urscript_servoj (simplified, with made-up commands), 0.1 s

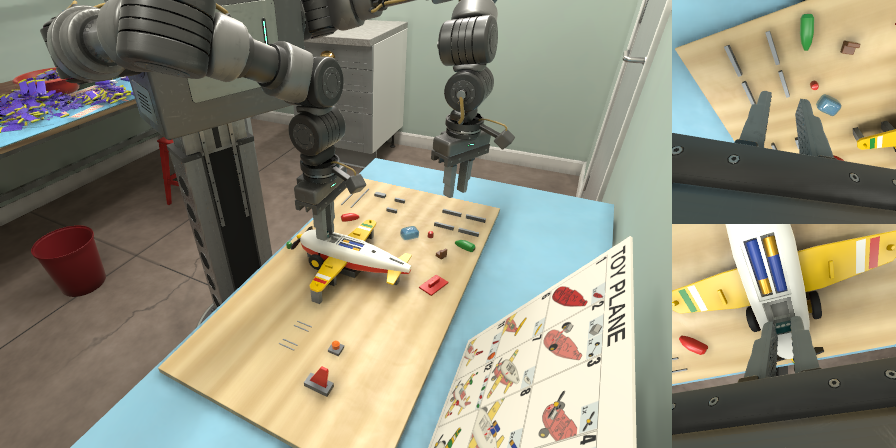R joints 103 -2 -116 106 -61 5 -5, 429 -8 889, 0 1 -100, 38 -93 -1, 16. L joints 107 32 -123 103 -64 9 -28, 524 262 919, 0 0 -100, -12 -99 0, 27. Torso joints 729. Camera 986 -390 1364, -67 49 -56, 62 79 -4
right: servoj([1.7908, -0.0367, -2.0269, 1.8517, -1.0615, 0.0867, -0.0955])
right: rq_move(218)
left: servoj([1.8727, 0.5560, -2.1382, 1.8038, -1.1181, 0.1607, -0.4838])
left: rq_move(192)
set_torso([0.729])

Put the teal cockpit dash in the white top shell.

right: rq_move(234)
